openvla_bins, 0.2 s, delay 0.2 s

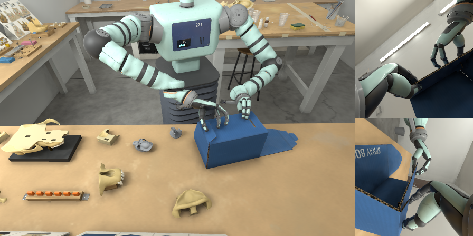R 136 28 701, 32 92 -21, 95 -32 0, 43, tips 5 3 104, 17 46 105, 3 71 105. L 249 -1 748, -17 86 -48, -4 48 88, 0, tips 18 -35 103, 18 -46 105, 6 -49 106. Base. Camera 655, -4 -74 -67

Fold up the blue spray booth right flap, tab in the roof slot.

130 126 127 128 130 124 86 128 128 128 128 128 128 128 128 128 128 128 128 128 128 128 0 128 128 128 128 128 128 128 128 128 128 128 128
